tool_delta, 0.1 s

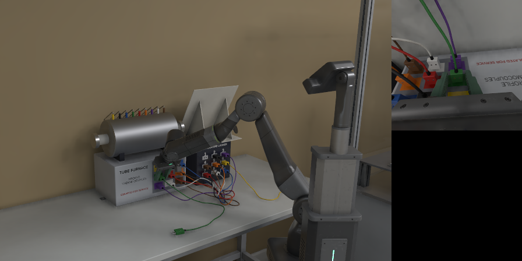R -143 680 1779, -30 86 41, -81 0 -58, 36. Base. Camera 781, 0 25 97, 100 -1 0

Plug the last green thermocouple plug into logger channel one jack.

R500500500500500500503 B500500500
